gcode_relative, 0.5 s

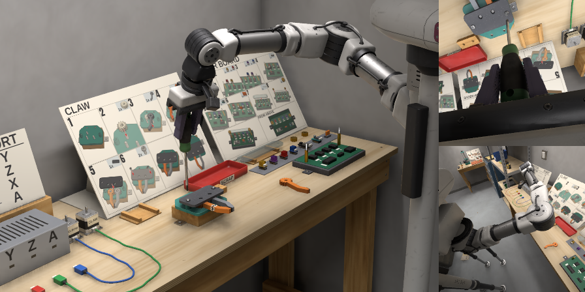R 650 387 239, 34 8 -94, -26 97 -1, 33. Camera -815 1041 796, 84 -42 -35, -46 -89 -3

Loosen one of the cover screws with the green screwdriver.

G91 G1 X-0.3 Y-1.0 Z-6.5 A0.6 B0.2 C-1.0 S0.3
